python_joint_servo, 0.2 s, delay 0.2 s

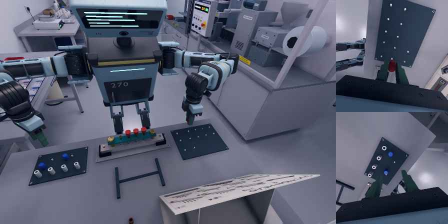R joints 135 76 -100 119 -82 95 -92, 410 -382 151, 0 0 -100, -71 -70 0, 52. L joints 128 55 -96 118 -82 90 -26, 438 245 137, 0 0 -100, 100 0 0, 20. Torso joints 409. Base. Camera 947 -57 657, -73 27 -63, 30 95 6
right.servo_j([2.352, 1.335, -1.744, 2.084, -1.438, 1.653, -1.598])
right.gripper.move(0.052)
left.servo_j([2.232, 0.952, -1.672, 2.068, -1.437, 1.576, -0.457])
left.gripper.move(0.020)
torso.move(0.409)
base.move(0.000, 0.000, 0.000)

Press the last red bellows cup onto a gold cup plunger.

right.servo_j([2.355, 1.336, -1.741, 2.085, -1.436, 1.656, -1.598])
left.servo_j([2.258, 0.683, -1.641, 2.026, -1.377, 1.560, -0.231])
left.gripper.move(0.017)
torso.move(0.408)
